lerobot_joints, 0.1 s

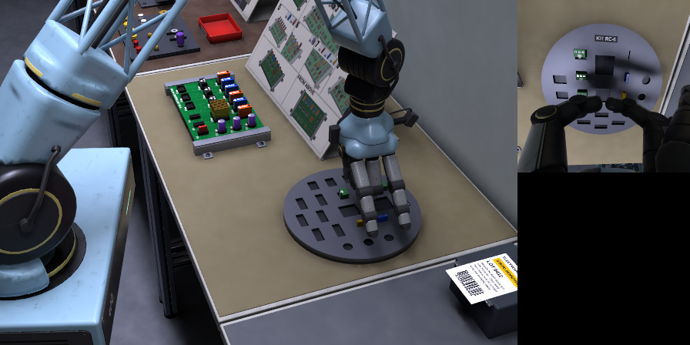R joints -31 39 5 111 -9 30 118, 564 346 61, 1 -3 -100, 26 -97 3, 4, tips 0 -14 157, 30 125 156, 0 13 160, -30 124 157. Torso joints 580. Camera 346 -684 919, 2 79 -62, 100 -3 0
{"j1.pos": -31.4, "j2.pos": 39.4, "j3.pos": 4.7, "j4.pos": 111.3, "j5.pos": -8.9, "j6.pos": 30.1, "j7.pos": 117.8, "grip.pos": 2, "thumb_x.pos": 0.0, "thumb_y.pos": -14.4, "thumb_z.pos": 157.4, "index_x.pos": 30.3, "index_y.pos": 125.1, "index_z.pos": 156.4, "middle_x.pos": 0.0, "middle_y.pos": 12.7, "middle_z.pos": 159.7, "ring_x.pos": -30.3, "ring_y.pos": 124.3, "ring_z.pos": 156.6, "t1.pos": 580.1}

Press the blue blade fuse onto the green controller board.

{"j1.pos": -28.3, "j2.pos": 40.7, "j3.pos": 4.6, "j4.pos": 109.7, "j5.pos": -9.4, "j6.pos": 30.3, "j7.pos": 115.0, "grip.pos": 3, "thumb_x.pos": 0.0, "thumb_y.pos": -14.2, "thumb_z.pos": 157.0, "index_x.pos": 30.3, "index_y.pos": 125.2, "index_z.pos": 156.3, "middle_x.pos": 0.0, "middle_y.pos": 12.8, "middle_z.pos": 159.7, "ring_x.pos": -30.3, "ring_y.pos": 124.4, "ring_z.pos": 156.6, "t1.pos": 580.1}
